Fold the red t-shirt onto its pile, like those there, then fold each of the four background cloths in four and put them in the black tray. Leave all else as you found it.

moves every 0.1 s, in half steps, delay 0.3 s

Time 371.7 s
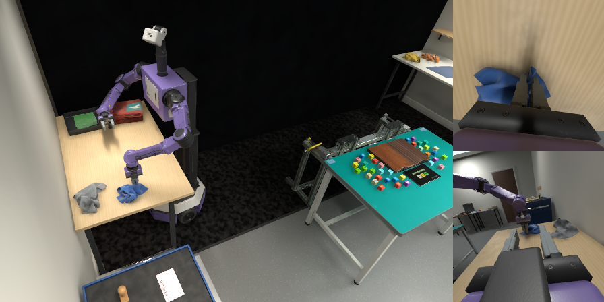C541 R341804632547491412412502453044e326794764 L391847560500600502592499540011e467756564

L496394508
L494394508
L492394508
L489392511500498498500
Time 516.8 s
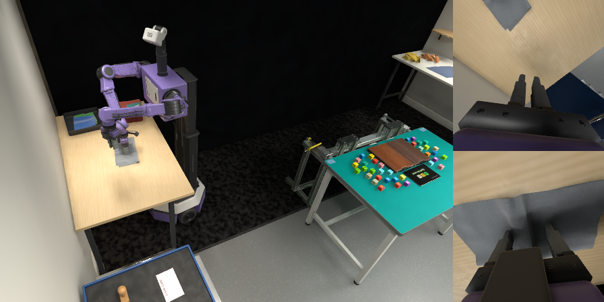C541 R357860638500600499465500594069e329736683 L366784566502600500588498452016e450716570

hold
R498510502500500498497
hold
R500510500500500500497
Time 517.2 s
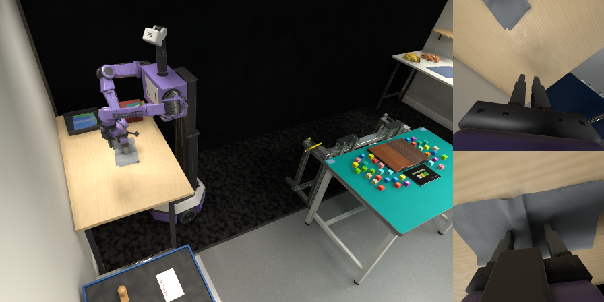C541 R357860638500600499465500594064e329736683 L366784566502600500588498452016e450716570

hold
R500510500500498500497
hold
R500510500500500500497
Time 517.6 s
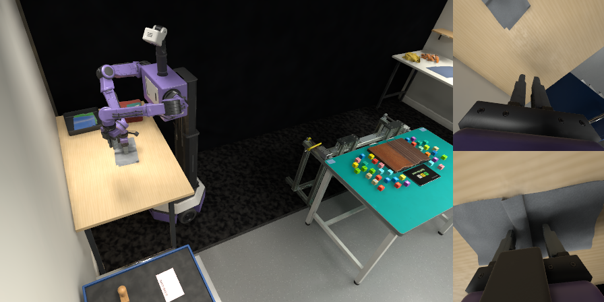C541 R356860638500600499465500594059e329736683 L366784566502600500588498452016e450716570

hold
R500510500500500500497
hold
R498510500500500500497
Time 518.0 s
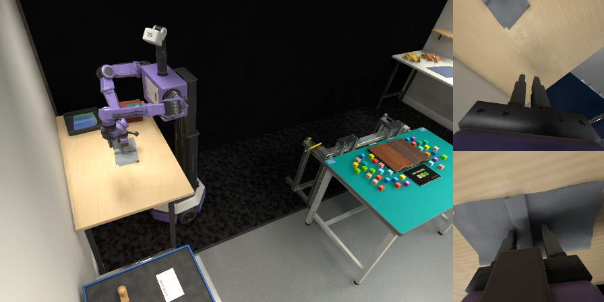C541 R356860638500600499465500594053e329736683 L366784566502600500588498452016e450716570

hold
R498510502500500500497
hold
R500510500500500500497
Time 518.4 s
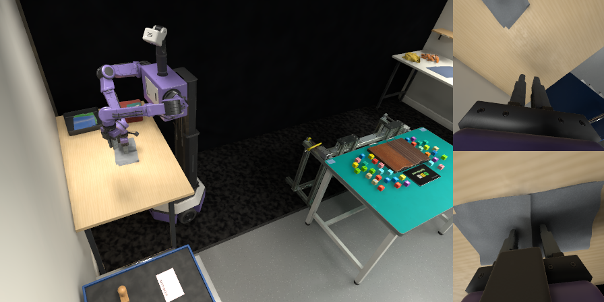C541 R356860638500600499465500594048e329736683 L366784566502600500588498452016e450716570

hold
R500510500500500500497
hold
R500510500500500498497
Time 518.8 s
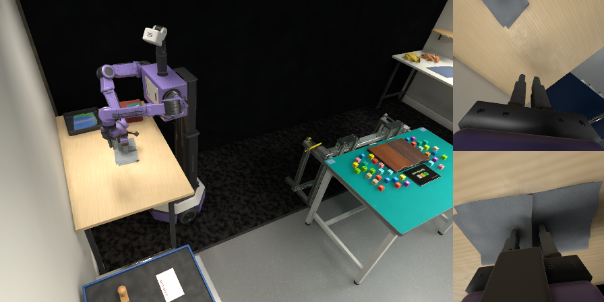C541 R356860638500600499465500594043e329736683 L366784566502600500588498452016e450716570

hold
R498510502500500500497
hold
R500510500500498500497
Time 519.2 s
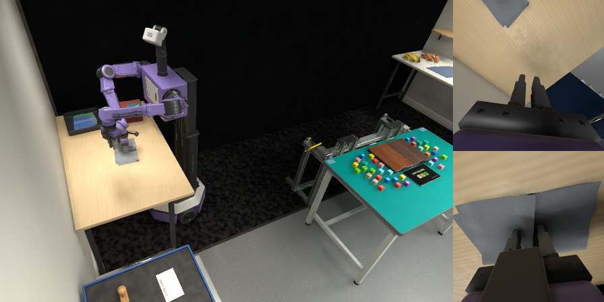C541 R357860638500600499465501594037e329736683 L366784566502600500588498452016e450716570

hold
R500510500500500500497
hold
R500510500500500500497
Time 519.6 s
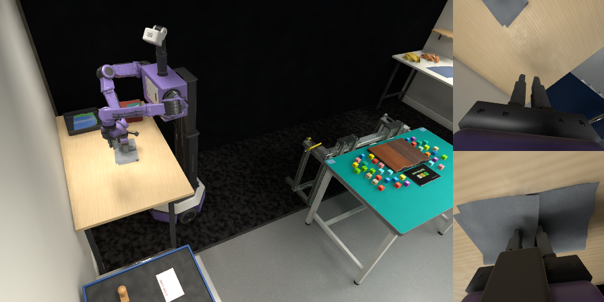C541 R357860638500600499464500593032e329736683 L366784566502600500588498452016e450716570

hold
R498510500500500500497
hold
R498510502500500500497
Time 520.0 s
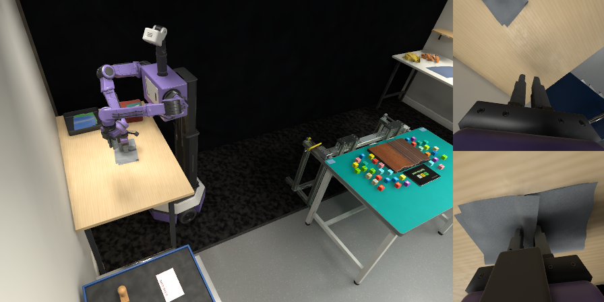C541 R357860638500600499465500594027e329736683 L366784566502600500588498452016e450716570

hold
R500510500500500500497
hold
R500510500500500500497
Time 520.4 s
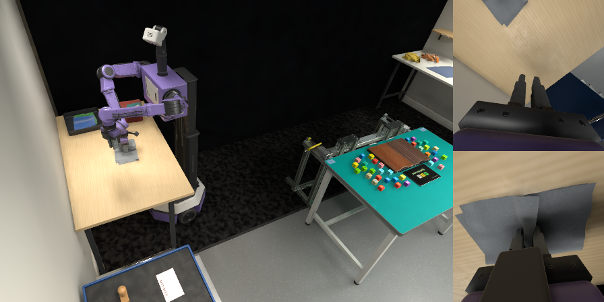C541 R356860638500600499465501594021e329736683 L366784566502600500588498452016e450716570

hold
R500510500502500498497
hold
R498510500500500500497
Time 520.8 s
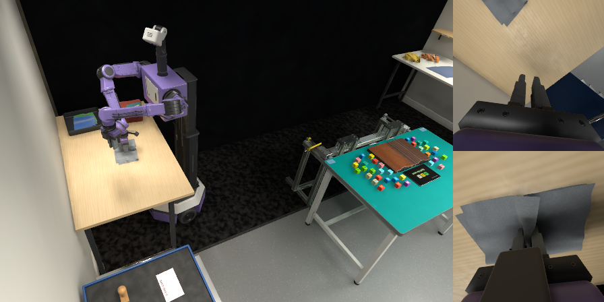C541 R356860638500600499465501594017e329735683 L366784566502600500588498452016e450716570

hold
hold
hold
R500510500500500500493
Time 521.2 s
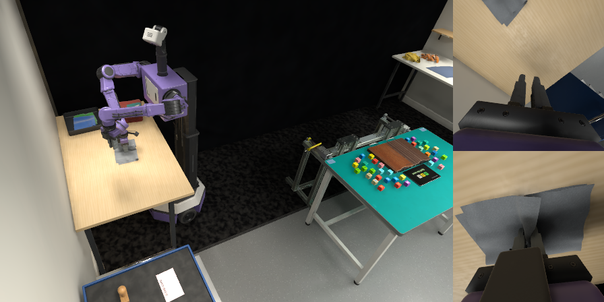C541 R356860638500600500465500594014e329736683 L366784566502600500588498452016e450716570

R500510500500500500493
R498512500500500500494
R498512502500500500495
R498512500500500500495e494508504
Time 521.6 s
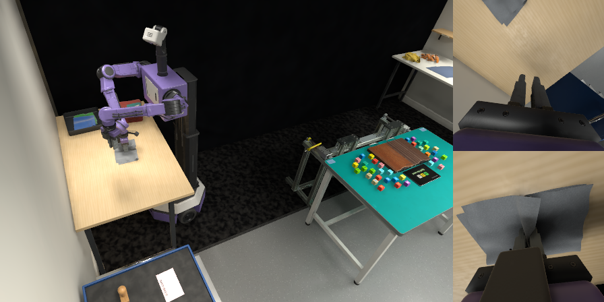C541 R357860638500600499465500594011e329735683 L366784566502600500588498452016e450716570

Re494514502
hold
R498510500
hold
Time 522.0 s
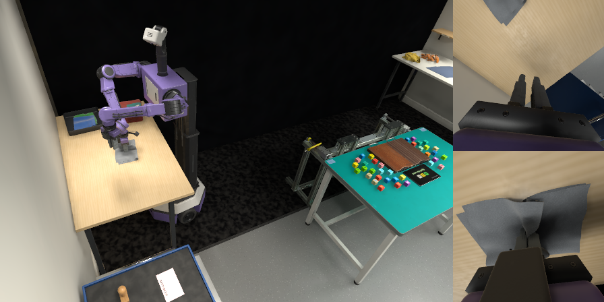C541 R357860638500600500465500594007e329736683 L366784566502600500588498452016e450716570

hold
hold
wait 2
R500500500
R500488500
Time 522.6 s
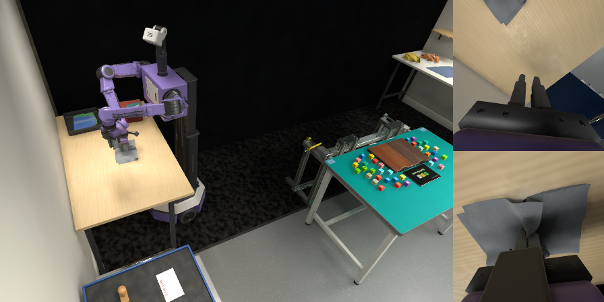C541 R357860638500600499465500594007e328736684 L366784566502600500588498452016e450716570

R500472500
R498460500
R498452502
R496446502
R494444502e489462529
